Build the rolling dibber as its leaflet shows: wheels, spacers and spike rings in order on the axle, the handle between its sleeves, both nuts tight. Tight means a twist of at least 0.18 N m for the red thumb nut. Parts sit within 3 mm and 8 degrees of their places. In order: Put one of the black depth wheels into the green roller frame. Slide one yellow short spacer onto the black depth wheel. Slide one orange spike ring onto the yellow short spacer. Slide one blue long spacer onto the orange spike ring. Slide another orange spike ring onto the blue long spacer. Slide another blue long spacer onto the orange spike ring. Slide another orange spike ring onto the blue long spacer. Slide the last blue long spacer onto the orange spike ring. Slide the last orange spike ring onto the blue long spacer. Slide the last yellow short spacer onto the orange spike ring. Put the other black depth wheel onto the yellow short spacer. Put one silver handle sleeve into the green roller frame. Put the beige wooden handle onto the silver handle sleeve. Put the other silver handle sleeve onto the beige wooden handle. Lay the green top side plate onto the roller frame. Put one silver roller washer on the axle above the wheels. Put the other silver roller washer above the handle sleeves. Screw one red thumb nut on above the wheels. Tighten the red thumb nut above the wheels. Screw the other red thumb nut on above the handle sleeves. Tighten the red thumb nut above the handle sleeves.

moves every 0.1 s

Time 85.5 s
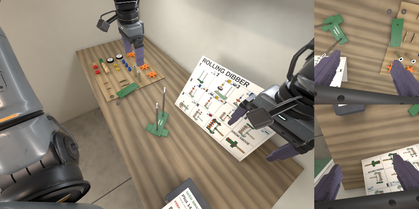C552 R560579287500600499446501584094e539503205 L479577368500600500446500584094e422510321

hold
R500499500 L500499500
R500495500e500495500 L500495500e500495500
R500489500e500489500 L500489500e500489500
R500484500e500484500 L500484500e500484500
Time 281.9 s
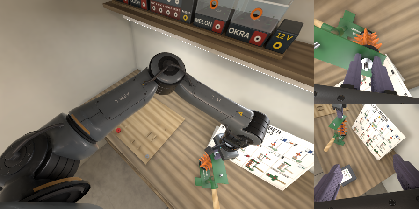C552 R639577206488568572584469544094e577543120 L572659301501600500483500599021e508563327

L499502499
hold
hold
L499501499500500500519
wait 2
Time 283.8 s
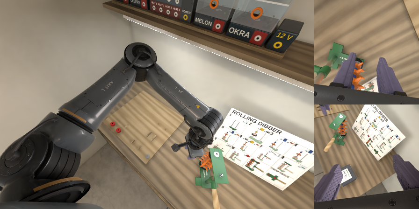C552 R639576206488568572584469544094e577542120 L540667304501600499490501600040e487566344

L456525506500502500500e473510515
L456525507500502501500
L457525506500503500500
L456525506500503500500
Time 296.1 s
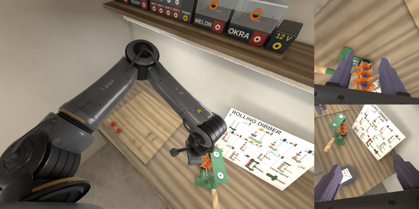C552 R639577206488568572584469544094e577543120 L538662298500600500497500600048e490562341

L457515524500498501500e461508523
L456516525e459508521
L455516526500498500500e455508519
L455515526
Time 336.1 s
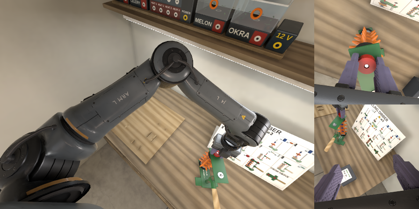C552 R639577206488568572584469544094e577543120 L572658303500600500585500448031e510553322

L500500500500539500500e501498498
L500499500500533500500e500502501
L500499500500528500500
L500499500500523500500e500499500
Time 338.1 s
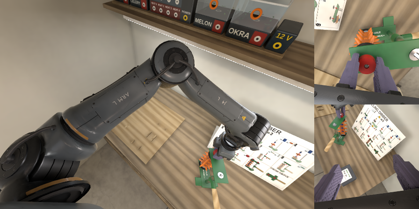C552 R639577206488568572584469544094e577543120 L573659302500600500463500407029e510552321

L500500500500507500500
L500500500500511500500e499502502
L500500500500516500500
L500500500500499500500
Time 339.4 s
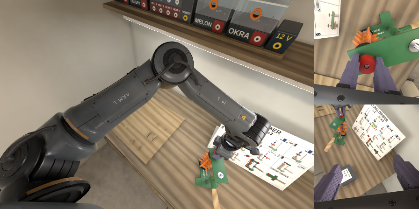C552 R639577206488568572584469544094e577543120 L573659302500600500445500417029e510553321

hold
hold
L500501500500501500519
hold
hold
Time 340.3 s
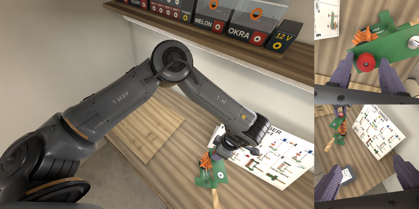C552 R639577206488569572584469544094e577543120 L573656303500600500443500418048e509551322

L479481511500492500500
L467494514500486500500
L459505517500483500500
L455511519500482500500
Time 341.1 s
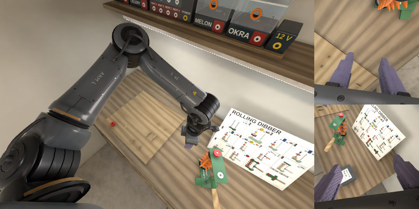C552 R639577206488568572584469544094e577543120 L538659317500600501486501401048e481553344

L452516520500482500500e451525525
L451516521500481500500e447525521
L451515521500482501500e447521516
L452514520500482501500e446518511
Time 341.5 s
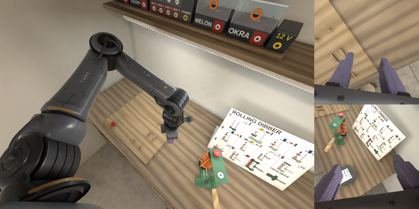C552 R639577206488568572584469544094e577543120 L519665325500600500512500401048e457563353

L453515520500482500500e444522506
L452517520500482500500
L452517521500481500500
L454517520500482500500
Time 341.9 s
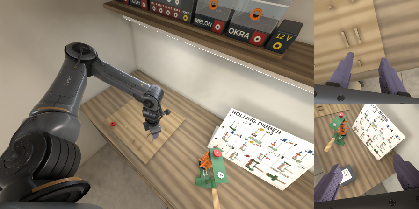C552 R639577206488568572584469544094e577543120 L495673335500600500542500409048e432572354

L453516521500482501500
L454515523500482500500
L454515523500482500500
L453516520500482500500
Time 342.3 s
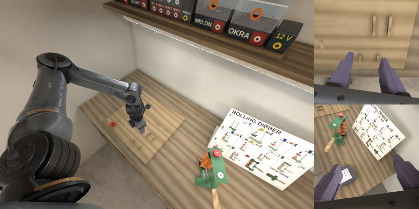C552 R639577206488568572584469544094e577543120 L474680344500600500566500425048e409577347

L453517520501482500500
L453517520501481500500
L452516521500481500500e469499479
L451515521500482500500e474496480
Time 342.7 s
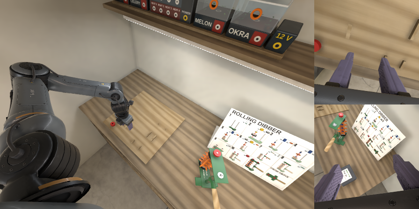C552 R639577206488568572584469544094e577543120 L452687353500600500584500446048e393578336

L451515520500482501500e476497481
L453515519500482500500e481499483
L458515519501482500500e487502487
L463515517500483500500
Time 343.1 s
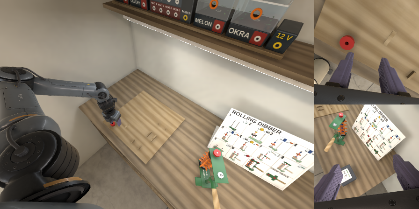C552 R639577206488568572584469544094e577543120 L431694361499600500596500472048e385578329

L473518513500489500500
L482519508501495500500e507497507
L492512503e507497507
hold
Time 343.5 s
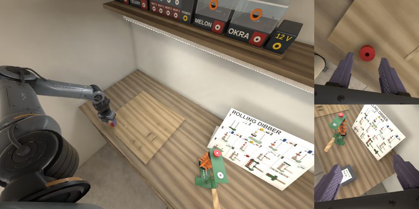C552 R639577206488568572584469544094e577543120 L422702364500600500598500482048e386577330

hold
hold
hold
hold
L500508502
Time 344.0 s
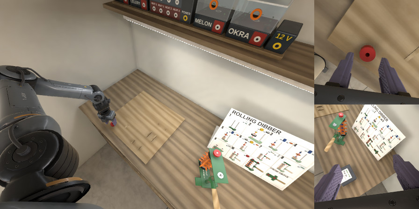C552 R639577206488568572584469544094e577543120 L422701364500600500598500482048e386577330

L501517503e516500515
L501518502e519498517
L500515501e516500513
L500508500
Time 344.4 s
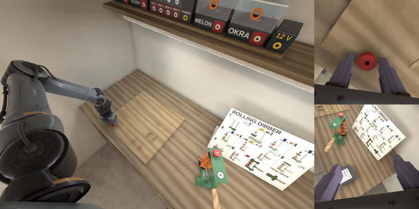C552 R639577206488569572584469544094e577543120 L422708365500600500598500482048e393577337

L500503500
hold
L500500500500500500470
hold
hold
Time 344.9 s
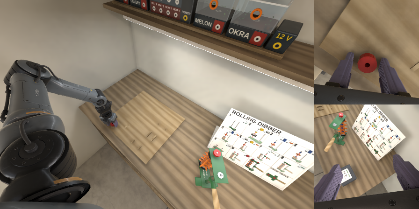C552 R639577206488568572584469544094e577543120 L423709365500600500598500482048e394577337

hold
hold
hold
hold
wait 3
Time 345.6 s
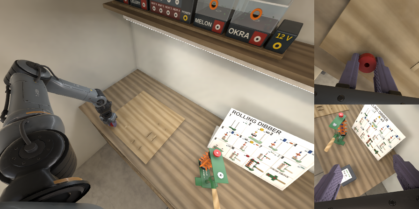C552 R639577206488568572584469544094e577543120 L423709365500600500598500482030e394577337

L503484498
Re500501500 L508469496500499500500e484488488
L517465492500494500500
L528467486499489500500
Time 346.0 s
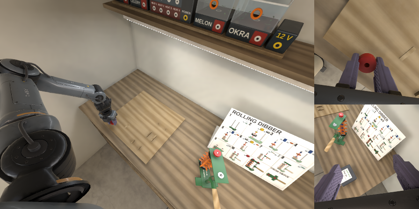C552 R639577206488568572584469544094e577543120 L425700364500600501599500484030e388573333

L537472481499487500500
L542477478499486501500
L545480477500485500500
L546480477500485500500
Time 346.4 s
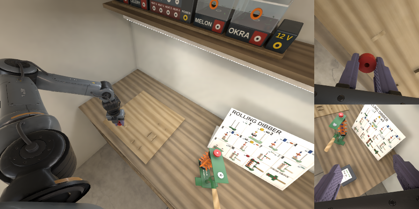C552 R639577206488568572584469544094e577543120 L442688356500600500600500505030e390573334

L544480476499485500500
L544480477499485500500
L544480477500485500500
L545480477500485500500
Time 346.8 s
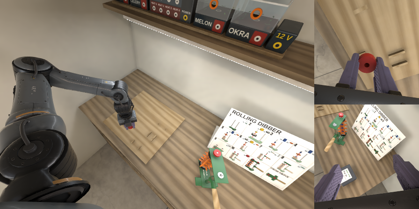C552 R639577206488569572584469544094e577543120 L464678344500600500595500530030e400576341

L545480477499485500500
L544480476499485500500e544503521
L544481475500485501500e549500519
L545481477500484500500e553498516
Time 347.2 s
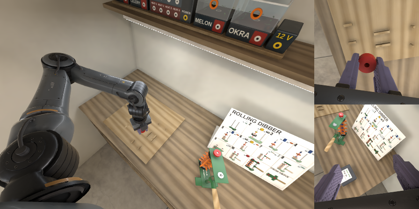C552 R639577206488569572584469544094e577543120 L484669334500600500586500551030e418577350

L544482476499484500500e553494513
L544480478500485500500e555488510
Re500500500 L544479477500485500500e557479505
L544480475500485500500e556471501
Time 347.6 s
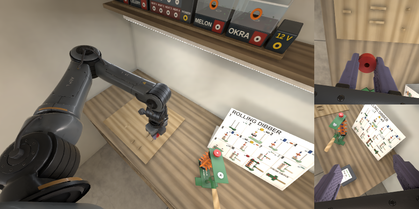C552 R639577206488569572584469544094e577543120 L502662325500600500574500568030e443572355

L543480477500485500500e554466495
L544480478499485500500e553463488
L545482477499485500500e551468484
L547486475500485500500e552482481
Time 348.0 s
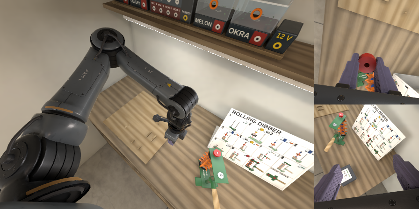C552 R639577206488569572584469544094e577543120 L524652314500600500554500584030e467557350

L548491475500485500500e549492480
L549494476500485499500e546498478
L548498476500485499500e545495474
L548501475500485499500e545494469
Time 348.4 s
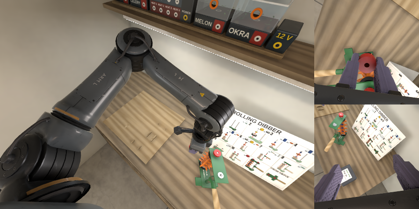C552 R639577206488569572584469544094e577543120 L546649303500600500533500595030e489554340

L548501475500485500500e542498468
L547501475500485500500e538505468
L545500474500484499500e535508467
L541501473500485499500e532508466
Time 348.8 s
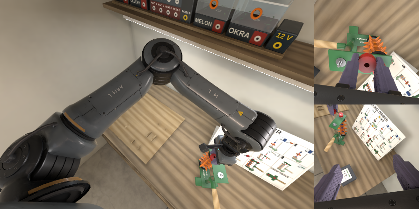C552 R639577206488569572584469544094e577543120 L567649292500600500509500600030e507555326

L529504476500491499500
L515507480
L506506489500499500500
L503503495
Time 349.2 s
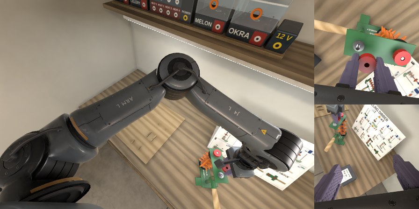C552 R639577206488569572584469544094e577543120 L576652284500600500500500600030e515558317

L501501499
hold
hold
hold
L498500498
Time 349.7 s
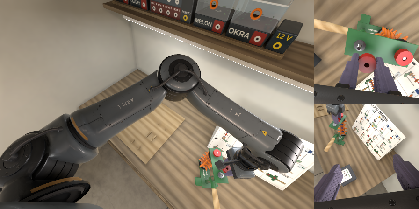C552 R639577206488568572584469544094e577543120 L576652283500600500500500600030e515559316

L496501497
L496501496
L496501496
L496501496
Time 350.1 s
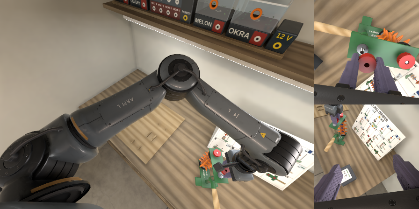C552 R639577206488568572584469544094e577543120 L574653281500600500500500600030e515559317

L496501496
L497501496
L497502496
L496502496
